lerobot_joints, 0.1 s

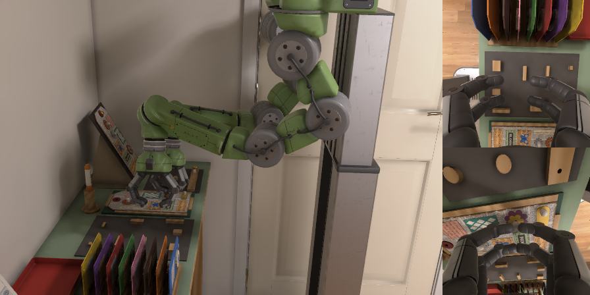R joints -14 -27 53 74 53 -117 -117, 418 -53 22, 4 26 -97, -99 14 0, 5, tips 19 -11 131, 18 10 131, -18 6 129, -18 -6 129. L joints -15 -33 78 61 107 141 -46, 425 186 104, 0 31 -95, 100 0 0, 37, tips 18 27 130, 18 -26 131, -18 -26 131, -18 26 131. Torso joints 729. Base. Camera 214 1317 727, 3 -93 -37, -100 -4 2
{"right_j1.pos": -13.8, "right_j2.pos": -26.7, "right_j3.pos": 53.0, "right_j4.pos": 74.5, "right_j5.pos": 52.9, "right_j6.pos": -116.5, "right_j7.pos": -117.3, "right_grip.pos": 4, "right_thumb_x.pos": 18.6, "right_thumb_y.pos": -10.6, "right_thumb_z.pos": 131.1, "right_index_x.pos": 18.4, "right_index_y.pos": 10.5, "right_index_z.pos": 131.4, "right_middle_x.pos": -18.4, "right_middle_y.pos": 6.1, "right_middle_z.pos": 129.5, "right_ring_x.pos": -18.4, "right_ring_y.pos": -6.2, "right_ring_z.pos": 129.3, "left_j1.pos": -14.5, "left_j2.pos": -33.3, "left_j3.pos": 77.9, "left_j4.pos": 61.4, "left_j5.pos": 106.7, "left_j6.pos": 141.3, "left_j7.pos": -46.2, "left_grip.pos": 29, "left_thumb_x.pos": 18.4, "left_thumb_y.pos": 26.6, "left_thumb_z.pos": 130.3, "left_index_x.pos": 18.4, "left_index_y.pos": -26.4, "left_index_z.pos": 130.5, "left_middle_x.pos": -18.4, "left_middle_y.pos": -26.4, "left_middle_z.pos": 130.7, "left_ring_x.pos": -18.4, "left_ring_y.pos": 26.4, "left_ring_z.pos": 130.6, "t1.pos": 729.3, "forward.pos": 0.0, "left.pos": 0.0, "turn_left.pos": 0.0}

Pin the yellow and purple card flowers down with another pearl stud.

{"right_j1.pos": -13.7, "right_j2.pos": -26.7, "right_j3.pos": 52.6, "right_j4.pos": 74.4, "right_j5.pos": 52.6, "right_j6.pos": -116.0, "right_j7.pos": -117.7, "right_grip.pos": 0, "right_thumb_x.pos": 18.5, "right_thumb_y.pos": -6.5, "right_thumb_z.pos": 128.8, "right_index_x.pos": 18.4, "right_index_y.pos": 3.4, "right_index_z.pos": 127.8, "right_middle_x.pos": -18.4, "right_middle_y.pos": 2.3, "right_middle_z.pos": 127.4, "right_ring_x.pos": -18.4, "right_ring_y.pos": -2.4, "right_ring_z.pos": 127.3, "left_j1.pos": -14.5, "left_j2.pos": -33.3, "left_j3.pos": 77.9, "left_j4.pos": 61.4, "left_j5.pos": 106.7, "left_j6.pos": 141.3, "left_j7.pos": -46.2, "left_grip.pos": 29, "left_thumb_x.pos": 18.4, "left_thumb_y.pos": 26.0, "left_thumb_z.pos": 130.2, "left_index_x.pos": 18.4, "left_index_y.pos": -26.7, "left_index_z.pos": 130.6, "left_middle_x.pos": -18.4, "left_middle_y.pos": -27.0, "left_middle_z.pos": 130.9, "left_ring_x.pos": -18.4, "left_ring_y.pos": 26.9, "left_ring_z.pos": 130.8, "t1.pos": 729.3, "forward.pos": 0.1, "left.pos": 0.0, "turn_left.pos": 0.0}
